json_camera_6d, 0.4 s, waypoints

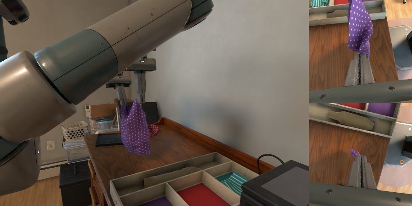R -53 -11 717, 5 100 8, -85 8 -52, 2. L -152 14 891, 28 90 -33, -85 7 -51, 3. Base. Camera 423, 2 -98 -18
{"right": {"position": [-0.053, -0.011, 0.717], "rotation": [0.523, 0.041, -0.851, -0.851, 0.078, -0.519], "gripper": 0.002}, "left": {"position": [-0.152, 0.014, 0.891], "rotation": [0.440, -0.423, -0.792, -0.854, 0.075, -0.515], "gripper": 0.003}, "base": [0.000, 0.000, 0.000]}

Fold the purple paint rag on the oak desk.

{"right": {"position": [-0.043, -0.039, 0.747], "rotation": [0.518, -0.016, -0.855, -0.851, 0.085, -0.517], "gripper": 0.000}, "left": {"position": [-0.117, 0.074, 0.899], "rotation": [0.326, -0.690, -0.646, -0.850, 0.084, -0.519], "gripper": 0.000}, "base": [0.000, 0.000, 0.000]}
